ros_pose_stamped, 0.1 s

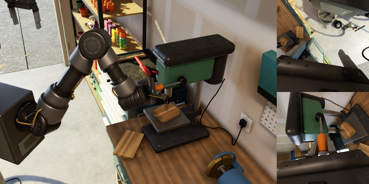R 458 -595 469, 93 -12 -35, -37 -30 -88, 26. L 314 -46 744, 0 0 -100, 0 100 0, 110. Camera -540 -912 1187, 75 31 -58, 38 -92 0
right_pose: {position: {x: 0.4576, y: -0.5953, z: 0.4694}, orientation: {x: -0.642, y: 0.514, z: -0.487, w: 0.295}}
right_gripper: {position: 0.0261}
left_pose: {position: {x: 0.3140, y: -0.0464, z: 0.7440}, orientation: {x: 0.000, y: -1.000, z: 0.000, w: 0.000}}
left_gripper: {position: 0.1100}

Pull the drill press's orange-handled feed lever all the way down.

right_pose: {position: {x: 0.4515, y: -0.5911, z: 0.4484}, orientation: {x: -0.654, y: 0.511, z: -0.468, w: 0.303}}
right_gripper: {position: 0.0000}
left_pose: {position: {x: 0.3132, y: -0.0474, z: 0.7445}, orientation: {x: 0.000, y: -1.000, z: 0.000, w: 0.000}}
